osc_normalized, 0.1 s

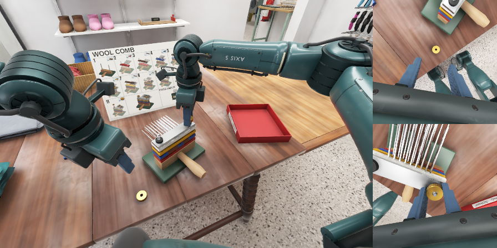R 508 -144 152, 0 0 -100, 89 -46 0, 28. L 360 58 194, 18 -15 -97, -66 -76 0, 51. Base. Camera 110 -23 489, 73 -21 -65, -28 -96 0

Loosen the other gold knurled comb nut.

[-0.006, 0.002, 0.001, -0.001, 0.000, 0.350, 1.00, -0.012, 0.017, 0.015, -0.049, -0.037, -0.174, -0.03, 0.000, 0.000, 0.000]
